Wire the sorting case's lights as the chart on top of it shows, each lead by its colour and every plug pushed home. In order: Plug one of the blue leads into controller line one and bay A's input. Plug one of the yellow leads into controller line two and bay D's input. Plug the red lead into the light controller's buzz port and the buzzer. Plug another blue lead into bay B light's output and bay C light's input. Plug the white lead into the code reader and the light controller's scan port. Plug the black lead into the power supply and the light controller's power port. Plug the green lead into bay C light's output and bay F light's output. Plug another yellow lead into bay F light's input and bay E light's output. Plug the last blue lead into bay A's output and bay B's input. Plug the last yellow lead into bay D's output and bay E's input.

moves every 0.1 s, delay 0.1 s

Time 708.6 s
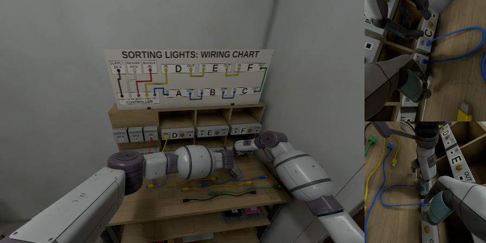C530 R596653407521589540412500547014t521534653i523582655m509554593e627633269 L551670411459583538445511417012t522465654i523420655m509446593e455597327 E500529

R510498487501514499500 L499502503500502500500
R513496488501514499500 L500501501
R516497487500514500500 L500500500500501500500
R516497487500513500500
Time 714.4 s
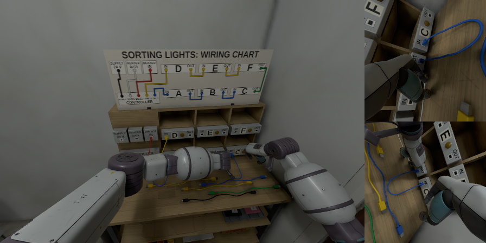C530 R611650393539588527443500582014t521534653i523582655m509554593e630638256 L551673413460582540442511419012t522465654i523419655m509446593e454599327 E500529

L494497495499504504500
L495497494499504503500
L494498494499505503500
L493498495499505504500
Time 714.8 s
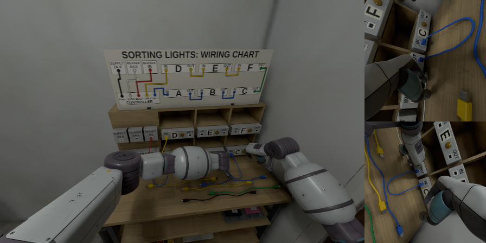C530 R611649393539588527443500582014t521534653i523582655m509554593e631638256 L549672411459581542437507423012t522465654i523419655m509446593e450597328 E500529

L489497496500506504500
L483498497501507505500
L479500498501508505500
L480500498501508505500e477490502
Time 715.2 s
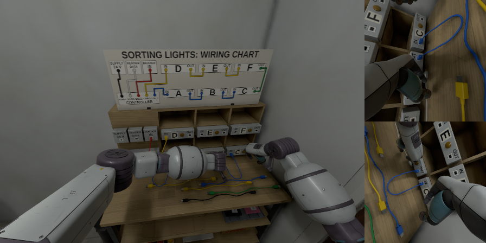C530 R611650393539588527443500582014t521534653i523582655m509554593e630638256 L543671409457577547429503430012t522465654i523419655m509446593e442595328 E500529

L481500499501508505500
L481500499501508505500
L482501497501509504500
L481499498501509504500
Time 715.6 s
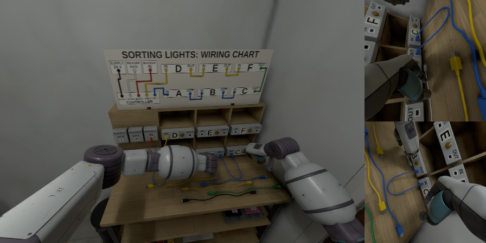C530 R611649393539588527443500582014t521534653i523582655m509554593e630638256 L535671409458573554421499439012t522465654i523419655m509446593e433591329 E500529

L480499498501508505500
L481500498501507505500e481489499
L487501500501505503500
L493501503500502501500
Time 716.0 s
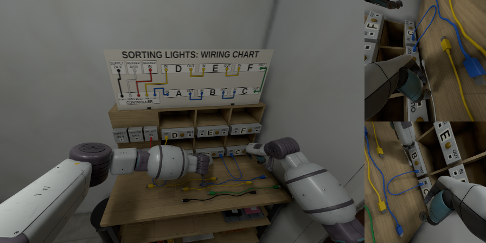C530 R611649393539588527443500582014t521534653i523582655m509554593e631638256 L528671408460569560414495449012t522465654i523419655m509446593e425588328 E500529

L495503504
L496502504
L496501504
L496501504
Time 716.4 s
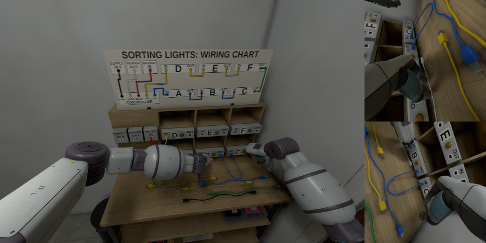C530 R611650393539588527443500582014t521534653i523582655m509554593e630638256 L525672410460569560414495449012t522465654i523419655m509446593e424588328 E500529

L497502504
L499502503
L500502503
L500501504
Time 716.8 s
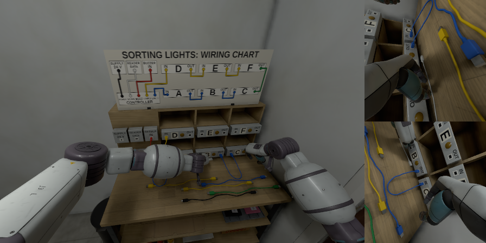C530 R611650393539588527443500582014t521534653i523582655m509554593e631638256 L524672411460569560414495449012t522465654i523419655m509446593e424588328 E500529

L499501504
L499501503
L500502502
L500502502
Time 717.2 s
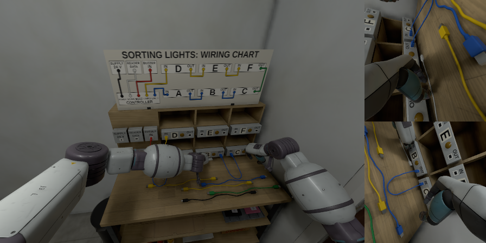C530 R611649393539588527443500582014t521534653i523582655m509554593e631638256 L524673413460569560414495449012t522465654i523419655m509446593e425588328 E500529

L500503502
L500503502
L500503502
L499502502
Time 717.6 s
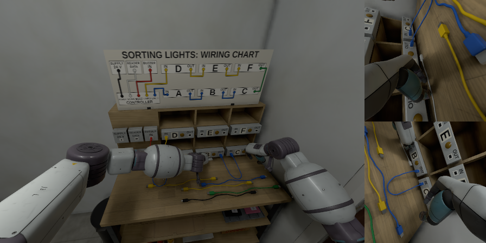C530 R611650393539588527443500582014t521534653i523582655m509554593e630638256 L524674414460569560414495449012t522465654i523419655m509446593e425589328 E500529

hold
hold
hold
L500500499
L500501498
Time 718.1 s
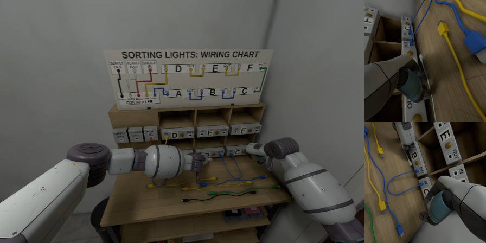C530 R611650393539588527443500582014t521534653i523582655m509554593e630638256 L524674414460569560414495449012t522465654i523419655m509446593e425589328 E500529

L500501498
L500500498
L500500498
L500500497i500501499
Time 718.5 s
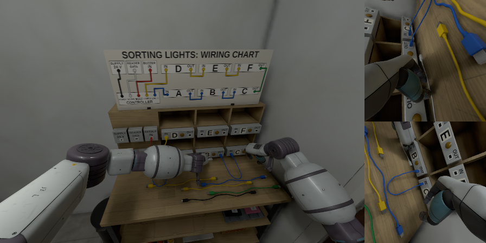C530 R611650393539588527443500582014t521534653i523582655m509554593e630638256 L524674413460569560414495449012t522465654i523419655m509446593e425589328 E500529

L501501496500499499500e501498501
L502501494499498499500
L503500494499498499500
L504500494499498499500
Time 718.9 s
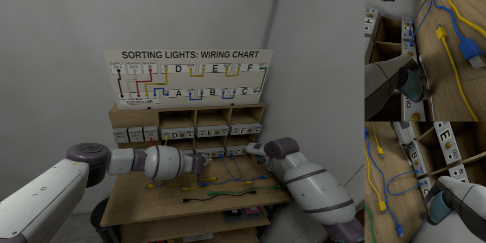C530 R611649393539588527443500582014t521534653i523582655m509554593e631638256 L524675411460570559415495448012t522465654i523420654m509446593e425589328 E500529

L503500494499498499500
L502500494499498499500i500499501
L502500494499498499500
L503500494499498499500
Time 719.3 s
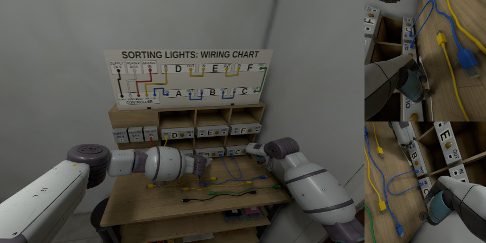C530 R611650393539588527443500582014t521534653i523582655m509554593e630638256 L526674408459572557417496445013t522465654i523419655m509446593e425590328 E500529

L503501494499498499500
L503501494499498499500
L503501493499498500500
L502500493498498500500i500501500
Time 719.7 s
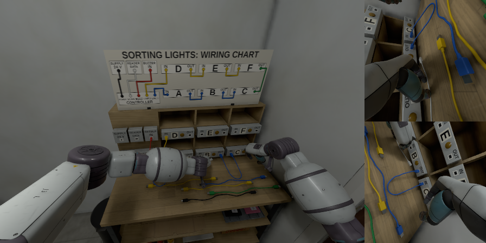C530 R611650393539588527443500582014t521534653i523582655m509554593e631638256 L527674406459573555418497443013t522465654i523418655m509446593e426591327 E500529

L502500494498498499500i500502499
L501501495499498499500
L501501496
hold
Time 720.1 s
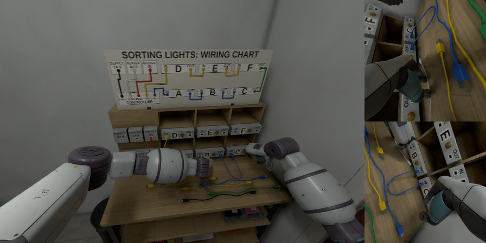C530 R611650393539588527443500582014t521534653i523582655m509554593e630638256 L528674403458574553420497441012t522465654i523419655m509446593e426592327 E500529

hold
hold
L503500499498499501500
L505500497497498501500
L507500497497497501500
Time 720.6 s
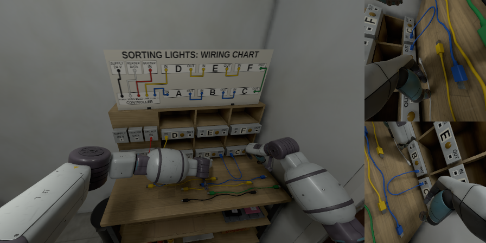C530 R611649393539588527443500582014t521534653i523582655m509554593e631638256 L528674403457575551420495440012t522465654i523420654m509446593e428592328 E500529

L507500497498497501500
L509500496498498501500
L508500497497498501500i500499501
L508500497497498501500
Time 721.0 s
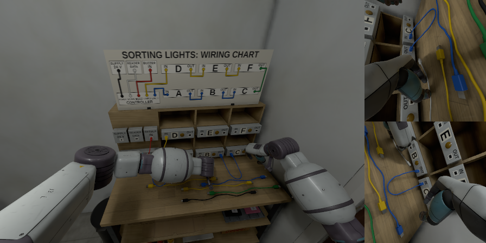C530 R611650393539588527443500582014t521534653i523582655m509554593e631638256 L531674401455576547423493437012t522465654i523420654m509446593e432592328 E500529

L508500496498498502500e512496503
L508500496498498501500i500498500
R501500500 L508501497499498500500
L507501498499498500500
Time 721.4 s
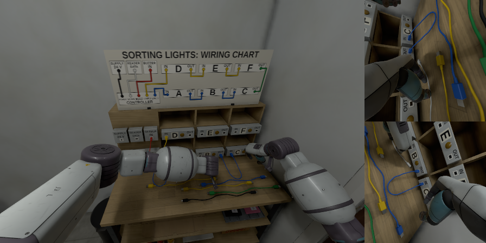C530 R611650393539588527443500582014t521534653i523582655m509554593e630638256 L534674399452576543425490435012t522465654i523420655m509446593e436591329 E500529

L507501497499498500500
L507501497499498500500i500498501
L507500498499498500500
L508500498499498500500i500497501
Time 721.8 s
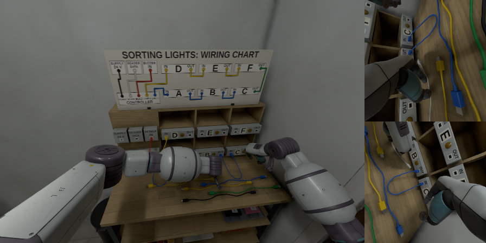C530 R611649393539588527443500582014t521534653i523582655m509554593e631638256 L537674398451577541427489433012t522465654i523420655m509446593e439592329 E500529

L508501498499498500500
L508501497499498500500i500498500
L507501497499498500500
L508501497499498500500
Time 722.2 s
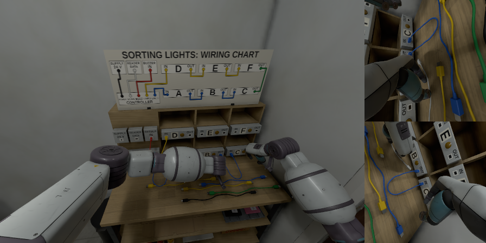C530 R611649393539588527443500582014t521534653i523582655m509554593e631638256 L539674397450577539429489431013t522465654i523419655m509446593e442593329 E500529

L508501497499498500500i500499500
L508501497499498499500
L507501498499498499500
Li500499500
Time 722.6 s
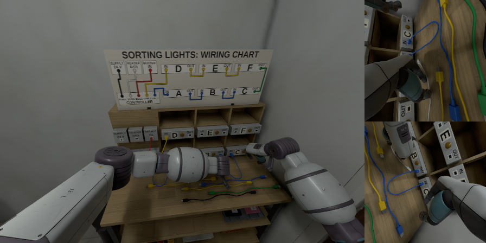C530 R611649393539588527443500582014t521534653i523582655m509554593e631638256 L543674396449578536431488428012t522465654i523419655m509446593e446594329 E500529

L502501500
hold
hold
hold
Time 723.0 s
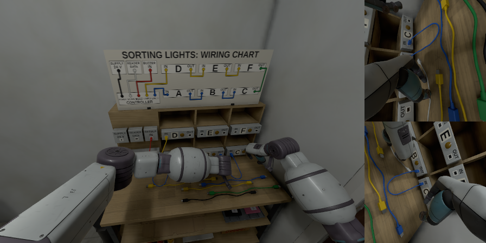C530 R611649393539588527443500582014t521534653i523582655m509554593e631638256 L544674395449578536432488428012t522465654i523419655m509446593e447594329 E500529

hold
hold
L499501497e500496501
L497501495499500501500
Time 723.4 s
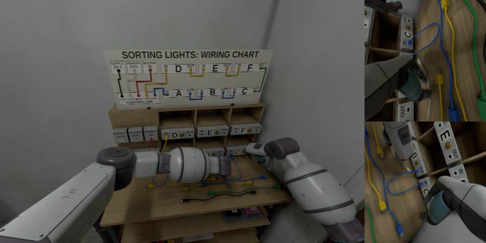C530 R611649393539588527443500582014t521534653i523582655m509554593e631638256 L544674395449578536432488428012t522465654i523419655m509446593e447594329 E500529

L497501494
L497501494
L496501494i500501500
L496501494499500501500i500502500
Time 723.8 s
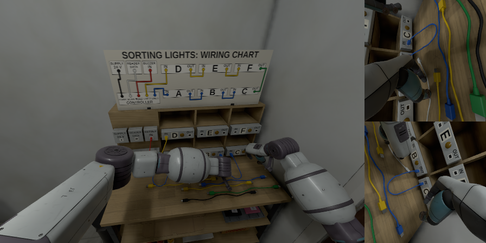C530 R611650393539588527443500582014t521534653i523582655m509554593e630638256 L542674393449578535432487428013t522465654i523417655m509446593e445593329 E500529

L496501494
L497501494
L497502494i501502500
L496502494499500501500i501503500
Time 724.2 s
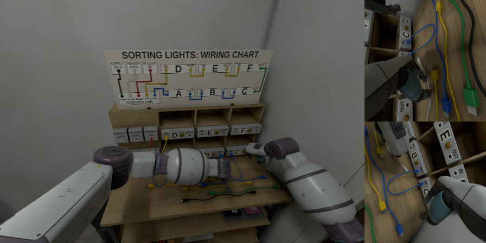C530 R611650393539588527443500582014t521534653i523582655m509554593e631638256 L541674390448578535432487428013t522465654i523418655m509446593e443593329 E500529

L496502493
L495501493i501503499
L496501493
L496501494i500502499
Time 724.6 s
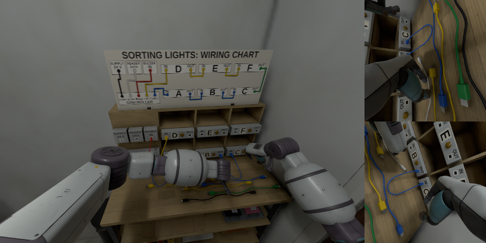C530 R611650393539588527443500582014t521534653i523582655m509554593e631638256 L539674387448578535432486428012t522465654i524420655m509446593e441594329 E500529

L497501494499500501500
L497501495
L498500497i499500500
L499500499499499500500i500499500
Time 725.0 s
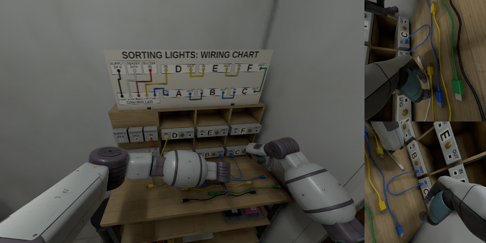C530 R611650393539588527443500582014t521534653i523582655m509554593e631638256 L538674385447578534432485429012t522465654i523421654m509446593e440594329 E500529

hold
hold
L499497501t500501500i500497501
L498492501t500505500i499493501
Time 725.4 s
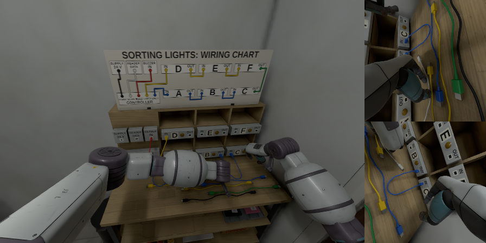C530 R611650393539588527443500582014t521534653i523582655m509554593e631638256 L538673385447578533432484428012t522465654i523420655m509446593e440594329 E500529

L495485499500498498500t500508499i499490500e491492503
L491482495500496496500t500510500i499490500
L483482491501494494500t500511500i499490500
L477482488501492492500t500510500i499491500
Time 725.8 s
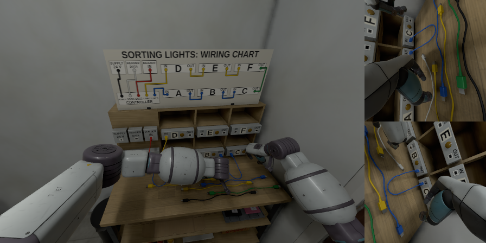C530 R611649393539588527443500582014t521534653i523582655m509554593e630638256 L534666383450581531435489425029t521476653i522407655m509446593e433591329 E500529

L474484485501491491500e465499493
L473485485500491491500
L473485485500491492500
L472488484500491493500
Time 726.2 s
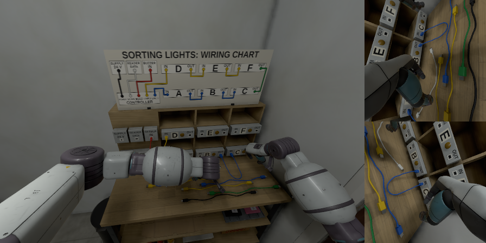C530 R611649393539588527443500582014t521534653i523582655m509554593e631638256 L523660377458587526444498417038t521482653i521402655m509446593e419591326 E500529

L472489483500493496500e470498491
L471489482500495499500
L470489482500495500500
L470491481500495500500
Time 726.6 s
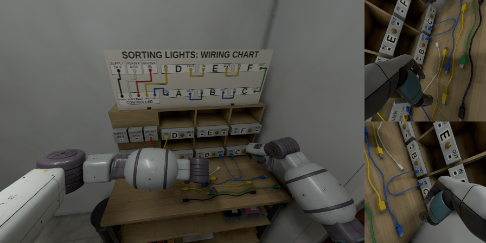C530 R611650393539588527443500582014t521534653i523582655m509554593e631638256 L511655369460589523452501412038t521482653i521401655m509446593e406591321 E500529

L472492482499496501500e477495492
L475493484499496501500
L482495488
L490497493500498501500
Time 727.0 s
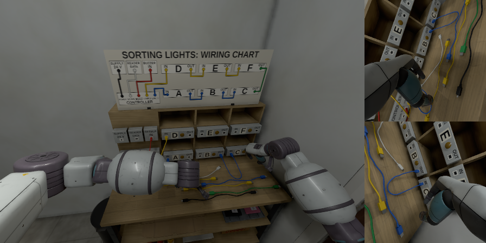C530 R611649393539588527443500582014t521534653i523582655m509554593e631638256 L501652363459589521456501410038t521482653i521401655m509446593e398590318 E500529

L496498497
hold
hold
hold
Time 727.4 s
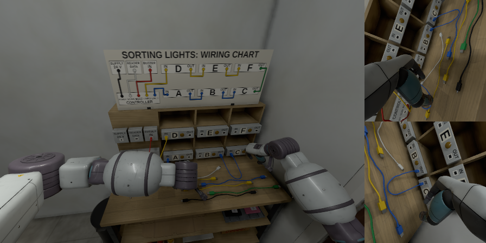C530 R611649393539588527443500582014t521534653i523582655m509554593e631638256 L499651361458588520457500410038t521482653i521401655m509446593e396589317 E500529

hold
Rt500495502i499507502
Rt500481503i498522503
Rt500469502i498535500
Rt500461497i499534497
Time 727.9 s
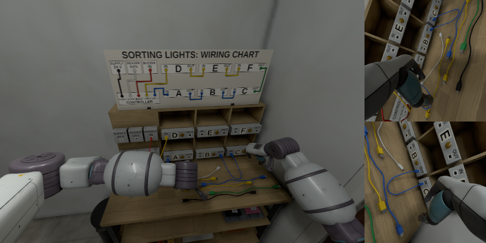C530 R611649393539588527443500582043t521516656i521605658m509554593e631638256 L499651361458588520457500410038t521482653i521401655m509446593e396589317 E500529

Rt500471496i500525495
hold
hold
hold
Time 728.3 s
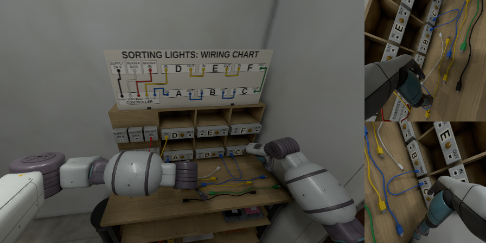C530 R611649393539588527443500582083t521487652i521627654m509554593e631638256 L499651361458588520457500410038t521482653i521401655m509446593e396589317 E500529

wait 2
Lt500504501i500496501
Lt500513502i500485501
Lt500520501i500476499
Lt500522499i500476497
Lt500519497i500484497
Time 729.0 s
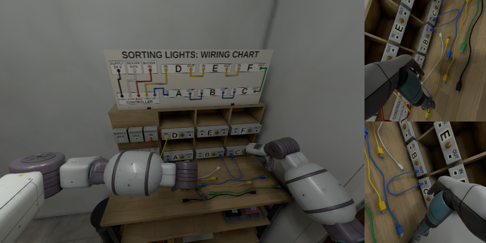C530 R611649393539588527443500582083t521487652i521627654m509554593e631638256 L499651361458588520457500410071t521503655i521377654m509446593e396589317 E500529

hold
hold
hold
R498500500t501501501i500498501
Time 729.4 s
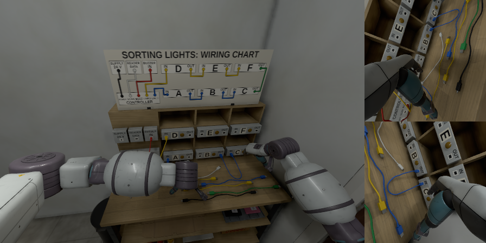C530 R611649393539588527443500582083t521487652i521627654m509554593e631638256 L499651361458588520457500410085t521514652i521371653m509446593e396589317 E500529

R496501501t501504501i500494501
R491501501500501500500t500508501i500491501
R487501501t500510501i500490500
R482502501t500511501i500491500
